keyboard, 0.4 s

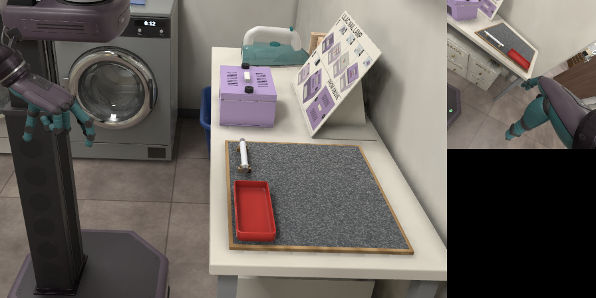R -293 478 841, 0 100 0, 100 0 1, 96, tips 15 -12 123, 24 105 124, 6 106 125, -10 40 67, -22 38 62. Base. Camera 685, 3 50 86, 100 -5 0

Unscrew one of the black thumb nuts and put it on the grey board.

> d13 f1 w14 e5 x22 thumb 0 16 2 index 0 -16 1 middle 0 -15 0 ring 0 0 -1
